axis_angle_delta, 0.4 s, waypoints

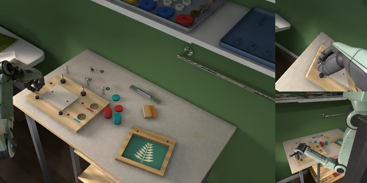R 376 362 58, 7 2 -100, 97 25 7, 0, tips 20 47 148, 31 68 150, 8 65 149, -13 48 77. Base. Camera 19 -813 1148, 48 54 -69, 77 -63 5

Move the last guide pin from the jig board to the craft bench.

position: 0.0 0.1 2.2; gripper: 0.0; thumb: 0.1 0.8 -0.3; index: -0.2 -0.5 -0.1; middle: 0.0 -0.4 -0.2; ring: 0.0 0.1 -0.5
base: 0.0 0.0 0.0
